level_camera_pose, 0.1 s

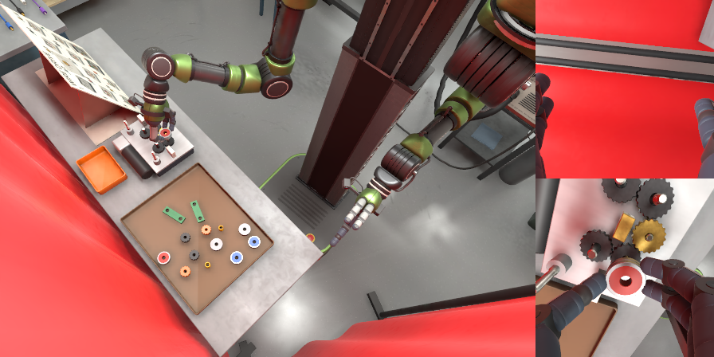R -262 900 580, 0 100 1, 30 -1 96, 29, tips 0 -24 144, 12 22 146, -12 22 146. L 239 786 235, -66 -7 -74, -5 100 -5, 126, tips 0 75 145, 12 -74 147, -12 -74 147. Base. Camera 1857, 6 90 43, 100 -7 0
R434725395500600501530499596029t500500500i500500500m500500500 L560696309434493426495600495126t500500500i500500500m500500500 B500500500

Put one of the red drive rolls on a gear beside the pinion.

R434725395500600501530499595015t500508498i500496499m500494498 L560697309434493425495600495126
